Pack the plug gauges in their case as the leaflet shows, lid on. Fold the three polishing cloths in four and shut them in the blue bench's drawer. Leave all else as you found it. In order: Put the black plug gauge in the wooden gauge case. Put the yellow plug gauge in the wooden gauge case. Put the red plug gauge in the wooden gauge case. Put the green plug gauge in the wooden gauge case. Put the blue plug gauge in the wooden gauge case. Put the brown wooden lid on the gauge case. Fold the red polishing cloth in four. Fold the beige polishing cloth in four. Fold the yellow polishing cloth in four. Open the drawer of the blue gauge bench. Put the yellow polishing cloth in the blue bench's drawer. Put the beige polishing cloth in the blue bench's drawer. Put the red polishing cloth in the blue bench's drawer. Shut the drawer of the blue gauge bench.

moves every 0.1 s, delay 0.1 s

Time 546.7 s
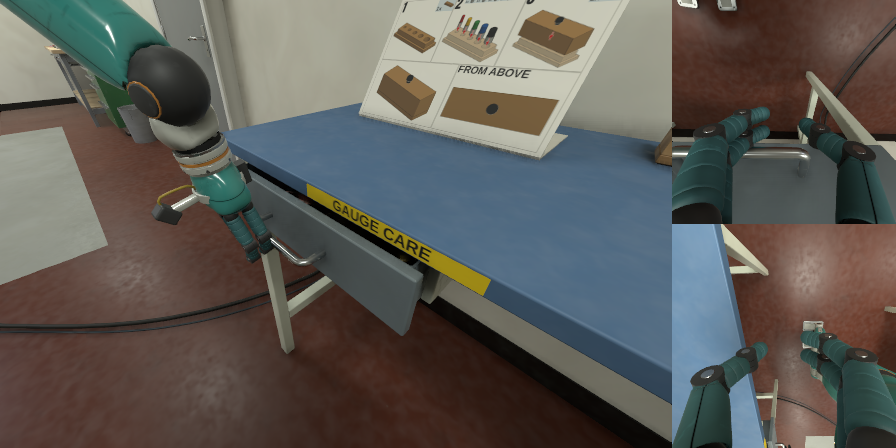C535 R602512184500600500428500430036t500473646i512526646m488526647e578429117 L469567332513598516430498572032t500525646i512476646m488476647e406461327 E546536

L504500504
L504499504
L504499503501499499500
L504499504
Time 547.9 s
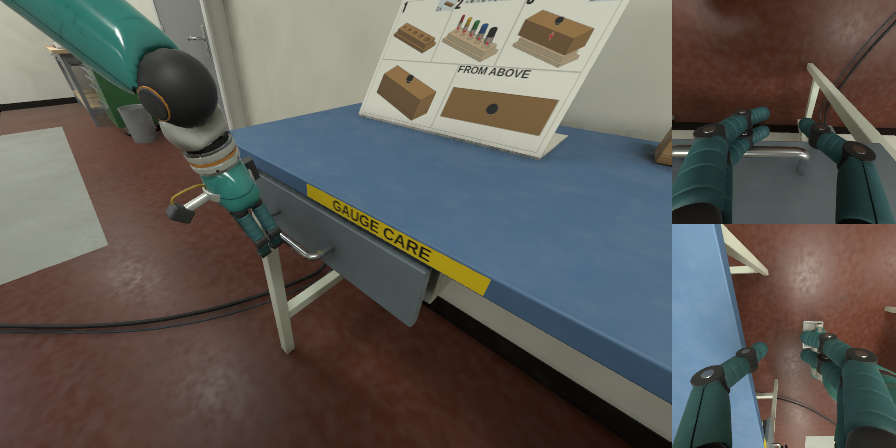C535 R602512184500600500428500430036t500473646i512526646m488526647e578429117 L472567335515597519430498571032t500525646i512476646m488476647e407462327 E546536

L504499504
L504499504501500499500
L504499503
L504500503501499499500
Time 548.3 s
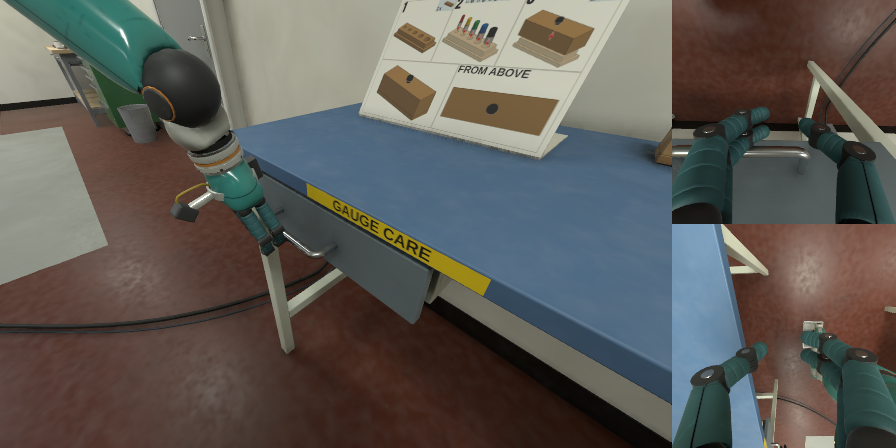C535 R602512184500600500428500430036t500473646i512526646m488526647e578429117 L474567336516597519430497572032t500525646i512476646m488476647e407462328 E546536

L504499503
L504499504500499498500
L504499504501500498500
L504499504
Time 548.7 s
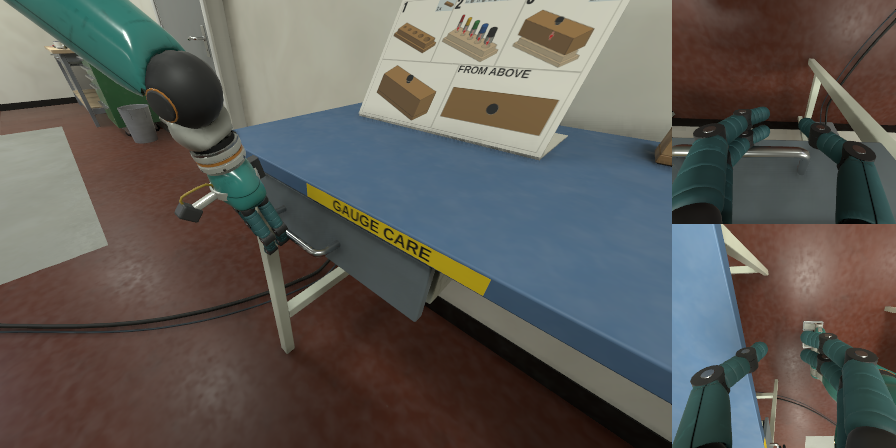C535 R602512184500600500428500430036t500473646i512526646m488526647e578429117 L475568337518596520430498571032t500525646i512476646m488476647e407463328 E546536

L503499503
hold
L502499502
hold
hold
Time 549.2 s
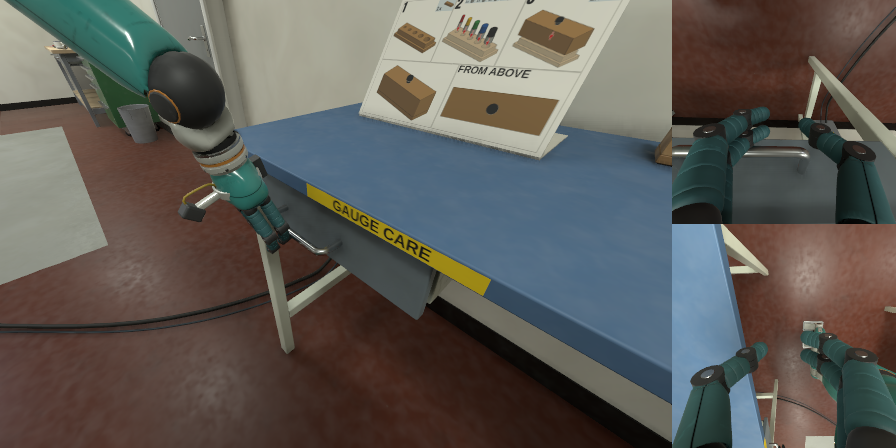C535 R602512184500600500428500430036t500473646i512526646m488526647e578429117 L475568338518596521430498572032t500525646i512476646m488477646e407463328 E546536

hold
hold
L502499502
Lm500500499
L503499503
hold
L503499503
L500499500m500499501
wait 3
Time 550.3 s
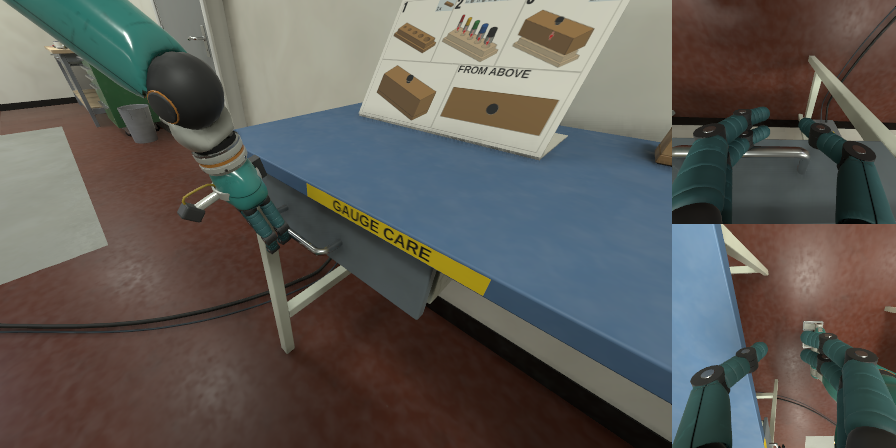C535 R602512184500600500428500430036t500473646i512526646m488526647e578429117 L475568338518596521430498572032t500525646i512476646m488477647e407463328 E546536

hold
Lm500499500
L499499500t500508500i500491500m500490500
L496498497499499500500t500516500i500483500m500478500
L491497493498499501500t500523500i500477500m500468498
L485496490496500501500m500478499
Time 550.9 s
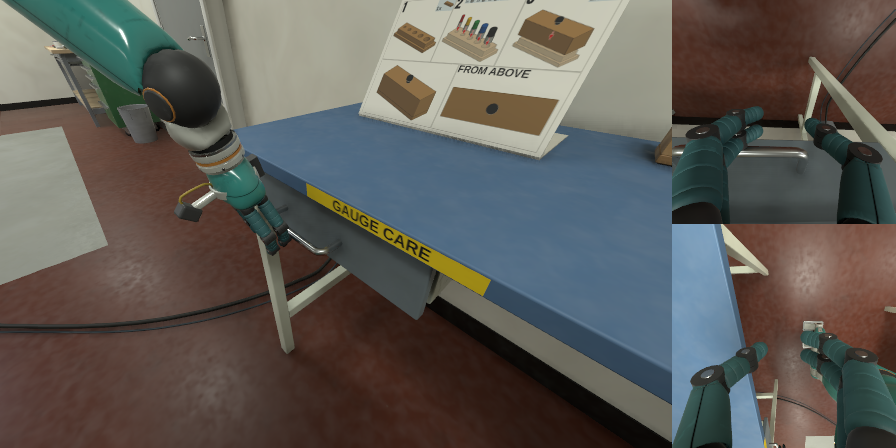C535 R602512184500600500428500430036t500473646i512526646m488526647e578429117 L473567336518596520430498571062t500539646i512462647m488459647e406462327 E546536

L482495488495500501500m500492500
L480494488495500502500m500502501
L479493489495500503500
L478492491495500503500
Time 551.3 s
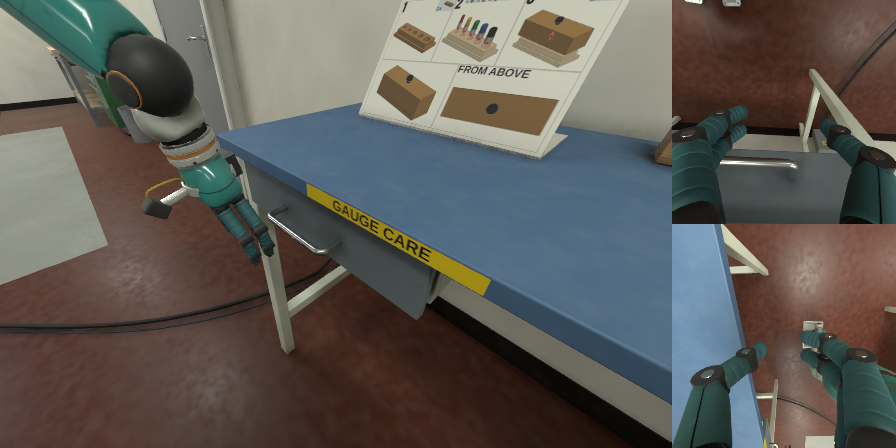C535 R602512184500600500428500430036t500473646i512526646m488526647e578429117 L465564331515598513430501571080t500549646i512453647m488451647e402454324 E546536

L479491492494500502500m500501500
L479490492494500502500
L479488493494500503500
L479487494494500503500
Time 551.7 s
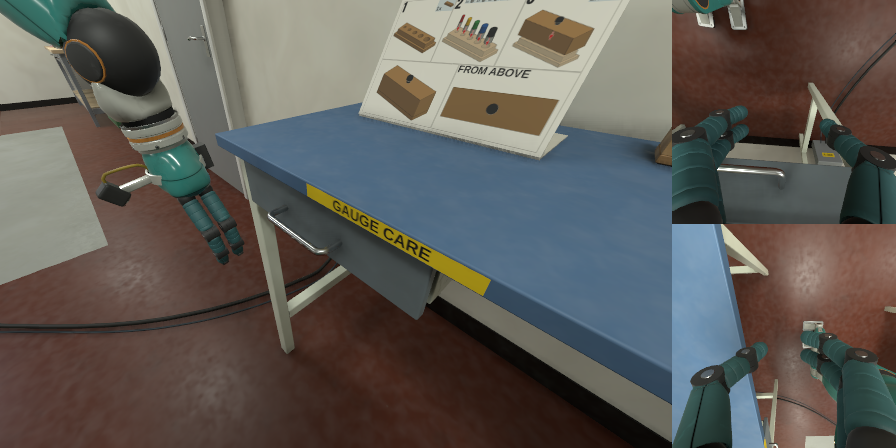C535 R602512184500600500428500430036t500473646i512526646m488526647e578429117 L456560328512599505430505571080t500549646i512452647m488452647e399446319 E546536

L479486495494500503500
L478485495494500503500
L479484496493500503500
L479483498493500503500
